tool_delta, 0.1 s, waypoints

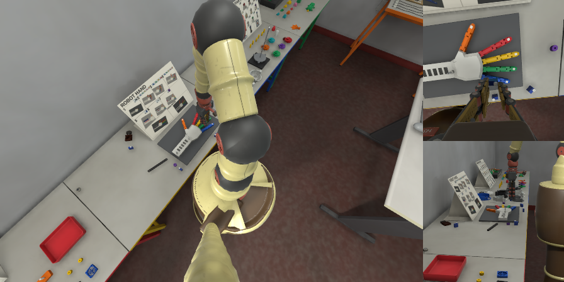R -34 864 520, 1 100 0, 64 -1 77, 22. Camera 973, 0 91 41, 100 0 0

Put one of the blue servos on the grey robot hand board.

R504476499500500480478
